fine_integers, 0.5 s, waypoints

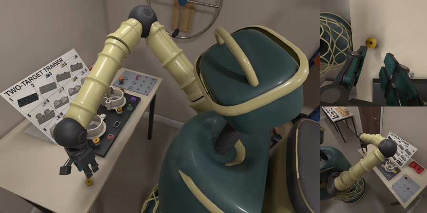R 440 185 84, 0 0 -100, 100 -7 0, 36. Base. Camera 101 324 737, 31 -64 -70, -85 -51 9
44022,18547,8403,22918,21470,-66,3564,0,0,0

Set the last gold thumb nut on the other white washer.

42784,20877,4105,19629,24576,-39,3567,15,13,-1
